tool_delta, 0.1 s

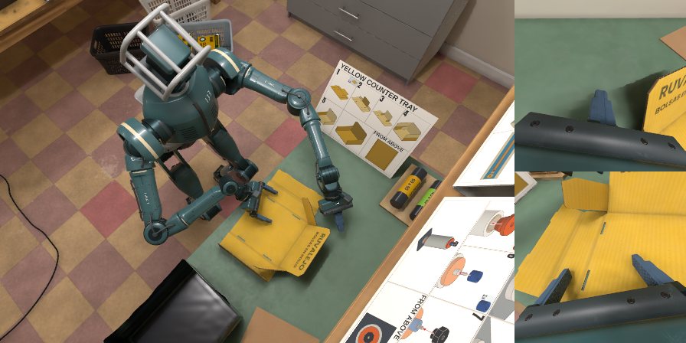R 4 1220 429, 74 65 -16, -21 0 -98, 110. L 257 1186 330, 24 64 -73, -95 0 -32, 0. Base. Camera 2038, -4 90 43, 100 4 0

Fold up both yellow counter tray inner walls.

R487500510499497498500 L510525516501500499501 B500500500
